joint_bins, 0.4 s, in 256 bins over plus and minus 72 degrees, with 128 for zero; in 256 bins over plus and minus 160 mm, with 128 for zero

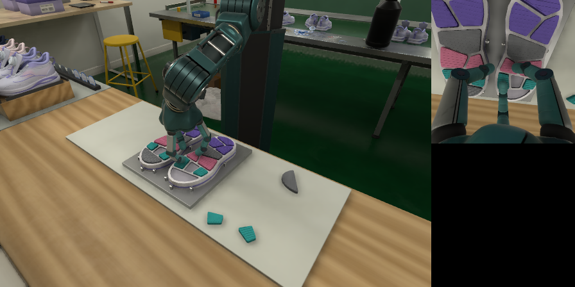R joints 38 42 38 -35 -107 -62, 391 -321 884, -9 7 -99, 94 33 -6, 36, tips 0 -27 153, 24 14 153, -22 12 151. Torso joints 785. Base. Camera 934 -347 1300, -79 15 -59, 19 98 -1

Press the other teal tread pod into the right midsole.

128 129 125 128 130 129 66 128 128 128 128 128 128 126 129 129 147 128 128 128
